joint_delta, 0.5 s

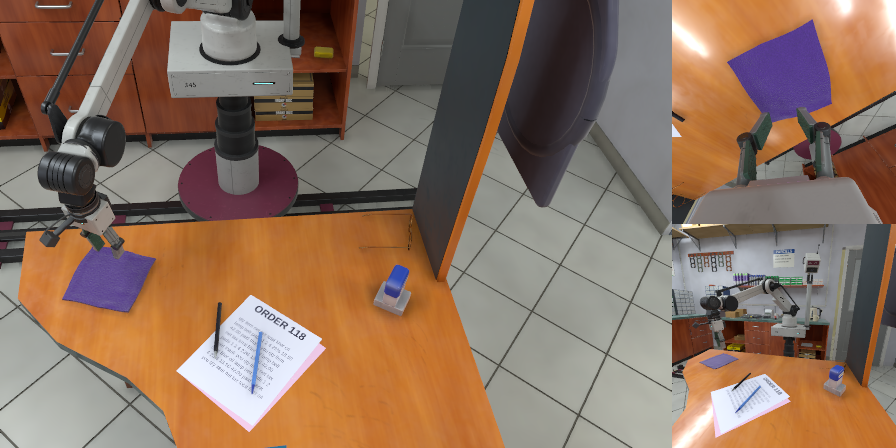R joints 20 63 110 2 97 12, 835 -285 855, -10 8 -99, -52 -85 -2, 40. Torso joints 266. Base. Camera 1715 14 1862, -66 15 -73, 15 99 7

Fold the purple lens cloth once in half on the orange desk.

R548508550476429316500 B500500500
